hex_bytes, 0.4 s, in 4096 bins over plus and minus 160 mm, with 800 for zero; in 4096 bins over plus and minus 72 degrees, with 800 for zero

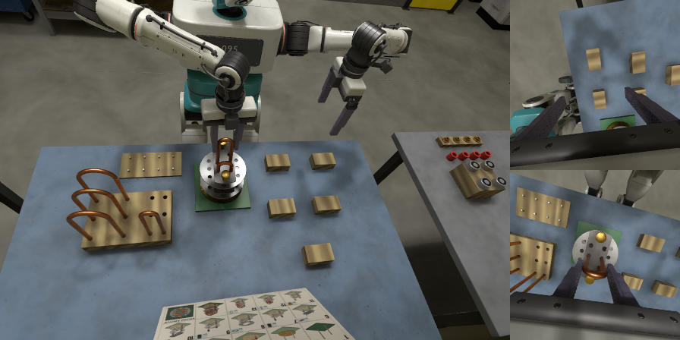R 6 626 473, -1 100 0, 97 1 24, 51. L 322 591 606, 0 100 0, 14 0 -99, 128. Base. Camera 872, 12 84 53, 99 -15 0

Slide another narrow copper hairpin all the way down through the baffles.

8007FDA92800800800AFF800800800800800800000800800800
